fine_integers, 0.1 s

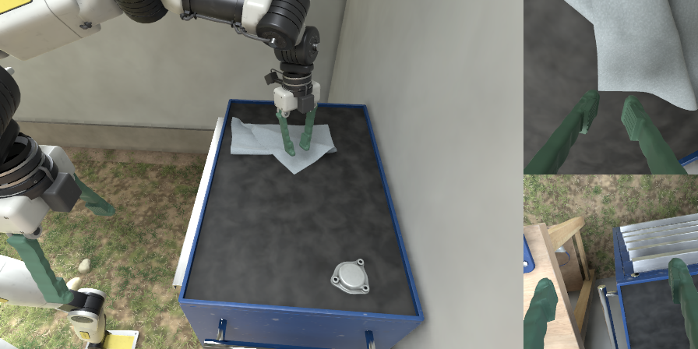R 433 -16 197, 0 0 -100, 0 100 0, 124. L 760 364 75, 9 -15 -98, 84 54 -1, 27. Camera 711 -217 599, -5 67 -74, 100 7 0
43320,-1623,19733,-31,-31399,-21,12400,76020,36393,7465,14333,26230,-1328,2682

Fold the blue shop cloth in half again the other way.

43349,-1585,19703,-31,-31394,-16,12400,75306,35878,4539,13238,26783,-1253,2683
